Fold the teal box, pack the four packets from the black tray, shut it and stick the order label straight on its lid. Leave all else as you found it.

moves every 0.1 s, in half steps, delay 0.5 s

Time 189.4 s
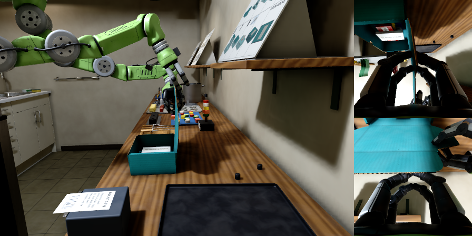C512 R502514481548588502494501600000t518495646i518505646m482505646r482495646e408481440 L495541497510560421599490505000t519505645i518492646m482496645r482508646e415495526

R453548496501498479500
R466554496500498474500
R482556497500500472500
R496552498501500469500
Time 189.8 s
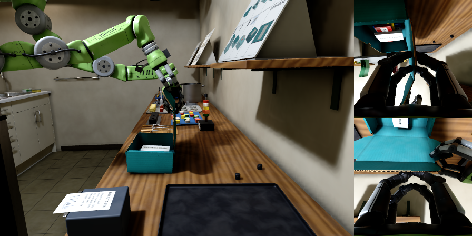C512 R492517480550587502495501600000t518495646i518505646m482505646r482495646e399487437 L495541497510560421599489505000t518505645i518492646m482495646r482507646e415495526

R503550500501500466500
R503534500502500473500i500466476
R500518500
hold
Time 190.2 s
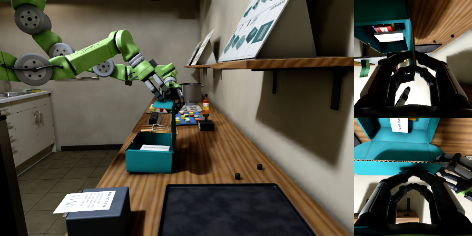C512 R485526480564577503495500600000t518495646i518505646m482505646r482495646e386500431 L495541497510560421599489505000t518505645i518492646m482494646r482507646e415495526

R501504502
hold
R469498499499502506500 L497508500500502500500
R422492498498504514500 L500502500500504500500
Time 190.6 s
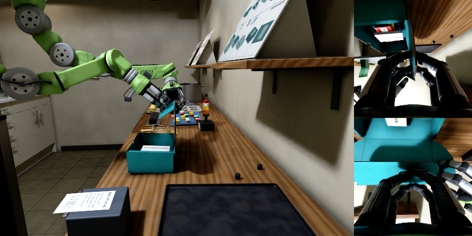C512 R486532480576565504495501600000t518495646i518504646m482505646r482495646e380507428 L495541497511560421599490505000t518505645i518492646m482495645r482507646e415495526

R402488483498500520500 L500496503501506502500
R411488466496490524500 L500492503502506499500t500481489i500530482m500530481r500470481
R442490431494472525500t500520489i500471481m500471481r500529482e464496452 L500492500502504499500t500491496i500515493m500515493r500485493
R473490399492454525500t500510495i500484492m500484492r500515492e473498450 Lt499500500i500500501m500501500r500500501
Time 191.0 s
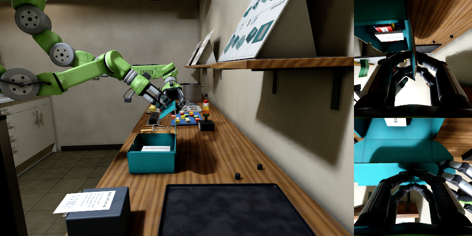C512 R484532480575566503495501600000t518495646i518505646m482505646r482495646e378507427 L495541497510560421599490505000t518505645i518492646m482495645r482507646e415495526

R494486380490444523500t500495500i500504499m500504499r500496499 L498502507515500506500t500501500i500499500m500499500r500501500
R501478379490440523500t500496501i500503501m500503501r500497501 L497512522532500515500t500501499i500499499m500499499r500501499
R510480384492438522500t500494501i500507501m500507501r500493501 L498520532546500522500t500501499i500499499m500498499r500501499
R521486389495436519500t500497501i500503501m500503501r500497501 L499524534547500524500t500501500i500501499m500500501r500498499
